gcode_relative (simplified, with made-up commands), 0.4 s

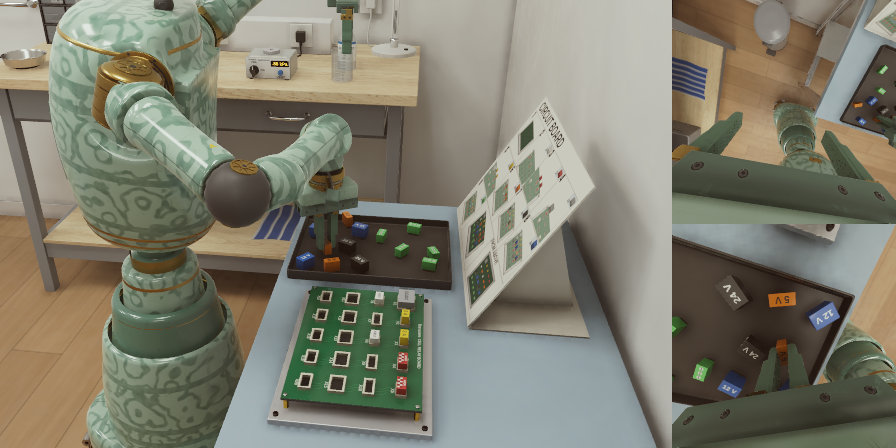R 399 -193 31, 0 -1 -100, -91 -41 1, 12. L 428 211 317, 0 0 -100, 0 -100 0, 110. Base. Camera 461 -1265 654, -3 88 -48, 100 4 0

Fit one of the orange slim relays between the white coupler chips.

T1 G91 G1 X4.8 Y-13.3 Z55.1 A0.0 B-0.1 C-2.0 S0.0
